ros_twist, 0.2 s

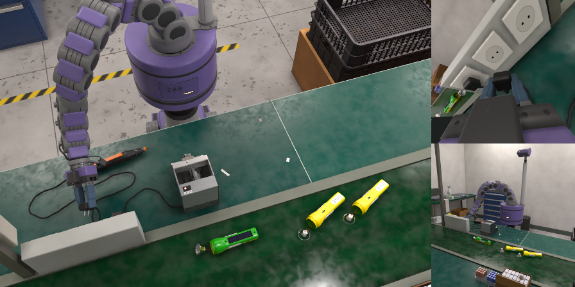R 562 -364 105, 89 3 -46, -22 -84 -49, 35. Base. Camera 1201 -37 1385, -52 8 -85, 18 98 -1

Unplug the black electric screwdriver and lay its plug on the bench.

twist: {linear: {x: -0.034, y: 0.023, z: -0.007}, angular: {x: 0.58, y: 0.31, z: -0.31}}
gripper: {position: 0.000}
cmd_vel: {linear: {x: 0.000, y: 0.000}, angular: {z: 0.00}}
